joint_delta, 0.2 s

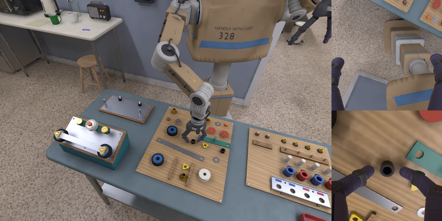R joints 76 25 -108 76 -64 -7 51, 408 -250 910, 0 0 -100, 0 100 0, 37, tips 0 -27 146, 0 27 146. L joints 148 27 -102 114 -84 53 -95, 282 202 1341, 0 0 -100, 0 -100 0, 126, tips 0 75 146, 0 -74 147. Torso joints 668. Base. Camera 915 -449 1653, -70 8 -71, 11 99 0

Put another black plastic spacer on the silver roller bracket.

R493498498493507497495501t500501500i500500500
